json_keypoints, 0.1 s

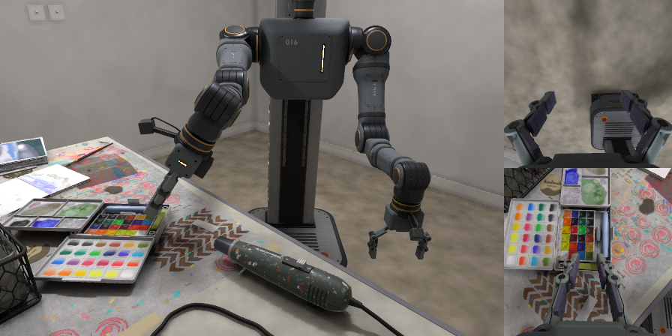R 687 -331 791, 1 -56 -83, -100 0 -1, 31. L 532 217 551, 0 0 -100, 0 -100 0, 106. Camera 1293 -126 1140, -91 -3 -41, -3 100 0
{"right": {"points": [685.6, -264.0, 890.1, 712.6, -331.0, 791.0, 661.6, -331.1, 790.3]}, "left": {"points": [531.8, 216.6, 670.6, 531.5, 153.8, 550.6, 531.5, 279.8, 550.7]}}

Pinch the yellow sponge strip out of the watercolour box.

{"right": {"points": [688.8, -260.8, 884.9, 715.0, -328.1, 785.7, 664.0, -327.8, 785.1]}, "left": {"points": [531.6, 216.5, 670.7, 531.5, 153.7, 550.6, 531.5, 279.7, 550.7]}}
